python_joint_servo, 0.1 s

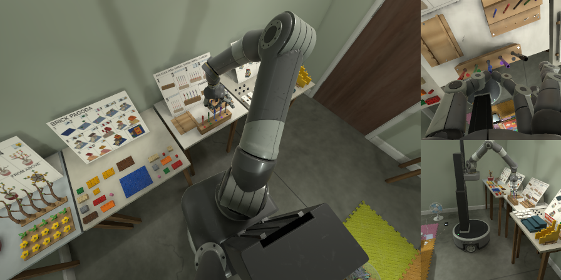R joints 47 46 40 103 -62 52 108, 598 -179 957, 5 -9 -99, -21 -97 7, 0, tips 0 -12 176, 30 106 171, 0 10 179, -30 105 171. Torso joints 854. Base. Head -25 60. Camera 1 128 1706, 45 -21 -87, -42 -91 0
arm.servo_j([0.820, 0.806, 0.696, 1.802, -1.076, 0.900, 1.878])
arm.gripper.move(0.000)
arm.move_thumb(0.000, -0.012, 0.176)
arm.move_index(0.030, 0.106, 0.171)
arm.move_middle(0.000, 0.010, 0.179)
arm.move_ring(-0.030, 0.105, 0.171)
torso.move(0.854)
base.move(0.000, 0.000, 0.000)
head.move(-0.436, 1.046)

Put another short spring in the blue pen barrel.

arm.servo_j([0.821, 0.803, 0.697, 1.803, -1.074, 0.902, 1.876])
arm.move_thumb(0.000, -0.009, 0.174)
arm.move_index(0.030, 0.106, 0.170)
arm.move_middle(0.000, 0.003, 0.176)
torso.move(0.848)
